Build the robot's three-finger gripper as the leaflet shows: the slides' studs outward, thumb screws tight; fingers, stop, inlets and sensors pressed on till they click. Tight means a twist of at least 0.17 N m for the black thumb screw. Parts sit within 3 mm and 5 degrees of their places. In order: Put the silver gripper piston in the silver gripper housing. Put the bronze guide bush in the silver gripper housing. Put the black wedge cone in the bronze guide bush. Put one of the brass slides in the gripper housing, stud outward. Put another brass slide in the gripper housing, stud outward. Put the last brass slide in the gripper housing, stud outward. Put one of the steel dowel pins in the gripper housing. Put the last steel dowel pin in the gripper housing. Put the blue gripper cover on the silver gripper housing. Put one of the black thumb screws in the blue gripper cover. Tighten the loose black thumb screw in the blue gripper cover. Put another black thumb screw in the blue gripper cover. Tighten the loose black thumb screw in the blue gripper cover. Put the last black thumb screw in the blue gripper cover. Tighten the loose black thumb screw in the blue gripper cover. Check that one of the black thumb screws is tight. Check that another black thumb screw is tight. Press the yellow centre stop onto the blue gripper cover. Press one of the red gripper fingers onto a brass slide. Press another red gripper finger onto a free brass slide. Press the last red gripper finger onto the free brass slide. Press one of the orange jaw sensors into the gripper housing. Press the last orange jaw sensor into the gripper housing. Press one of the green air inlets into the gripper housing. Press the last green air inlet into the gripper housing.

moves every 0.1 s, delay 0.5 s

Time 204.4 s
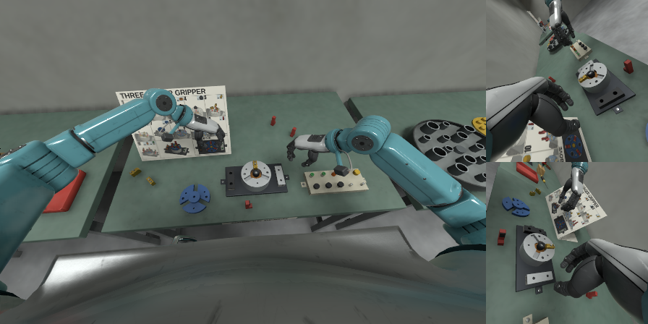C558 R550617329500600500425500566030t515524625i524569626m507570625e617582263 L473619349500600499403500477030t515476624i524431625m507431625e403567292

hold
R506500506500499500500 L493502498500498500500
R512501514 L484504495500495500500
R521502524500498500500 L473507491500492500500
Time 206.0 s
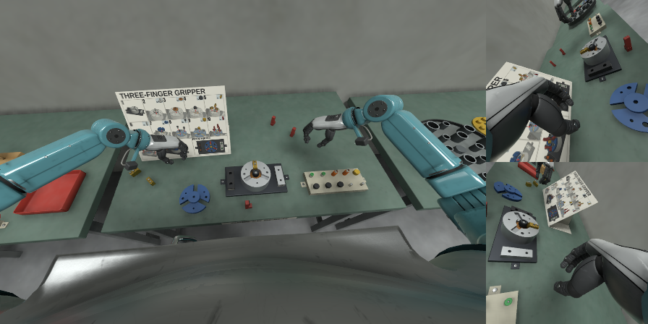C558 R569619351500600500419500559030t515524625i524569626m507570625e616578273 L437629338500600500419500442030t515476624i524431625m507431625e379565267

L464519494500489500500
L478519500500493501500
L491517505500497501500
L499511506
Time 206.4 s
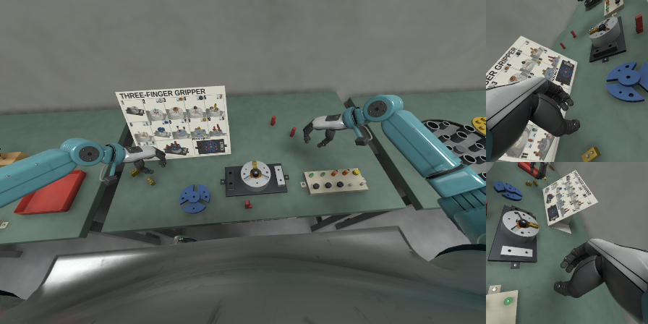C558 R570619351500600500419500559030t515524625i524569626m507570625e616578273 L416635333500600500433500426030t515476624i524431625m507431625e372560255

L501506504
hold
L500501500
hold
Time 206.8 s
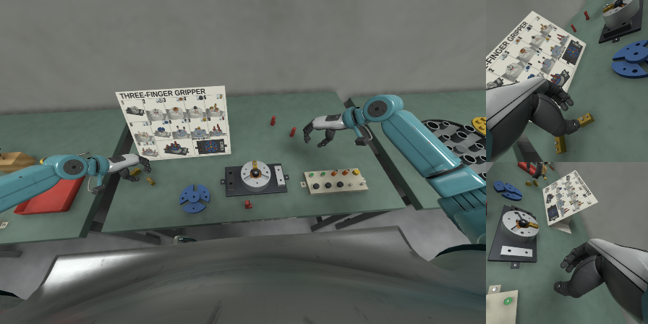C558 R570619351500600500419500559030t515524625i524569626m507570625e616578273 L402642330500600500446500416030t515476624i524431625m507431625e371559251

hold
L500501500500502500500
L501503499500504500500
L502505498500507500500
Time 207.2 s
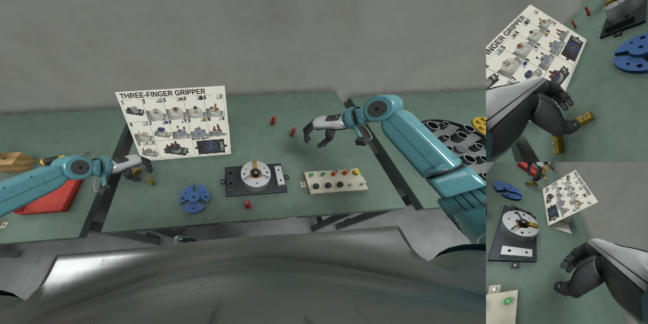C558 R570619351500600500419500559030t515524625i524569626m507570625e616578273 L401645332500600500446500416030t515476624i524431625m507431625e372562252

L502507498500509500500
L501510498500510500500
L501512499500509500500
L501514499
L501515499
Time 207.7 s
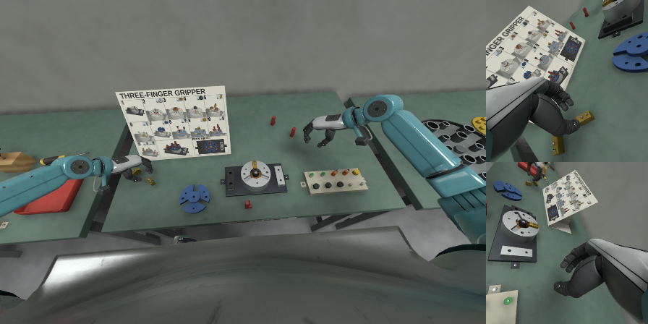C558 R570619351500600500419500559030t515524625i524569626m507570625e616578273 L401646332500600500444500417030t515476624i524431625m507431625e372562252

L500514500
L500511500500500500500
L500507499
hold
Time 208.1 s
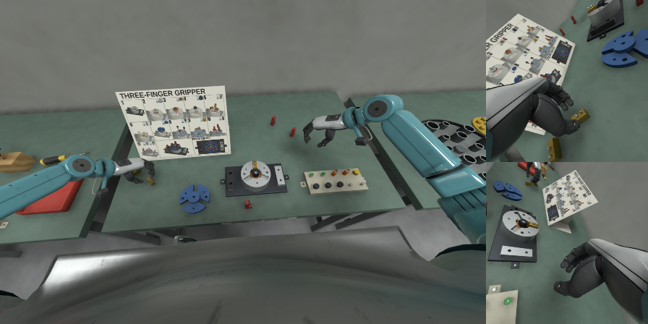C558 R570619351500600500419500559030t515524625i524569626m507570625e616578273 L402650331500600500433500425030t515476624i524431625m507431625e374566254

L500500500
Lt500499500i500501500m500503500
Lt500496500i500504500m500505500
hold
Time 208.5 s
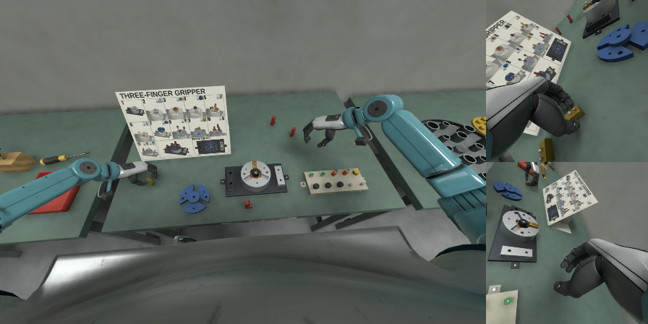C558 R570619351500600500419500559030t515524625i524569626m507570625e616578273 L402656331500600500432500426030t515476624i524431625m507431625e376569255

Li500504500m500505500
Lt500497500i500504500m500505500
Lt500497500i500504500m500505500
Li500504500m500505500
Lt500497500i500504500m500499500
